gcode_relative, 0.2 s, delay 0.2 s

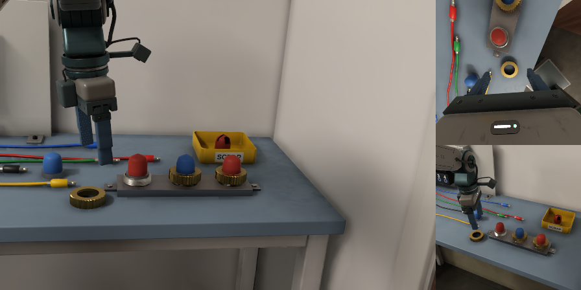R 627 41 95, 9 -7 -99, -66 -75 -1, 82. Camera -48 -341 375, 91 24 -33, 28 -95 9

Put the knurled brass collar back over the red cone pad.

G91 G1 X-0.8 Y1.3 Z0.3 A0.5 B0.5 C-0.3 S81.5
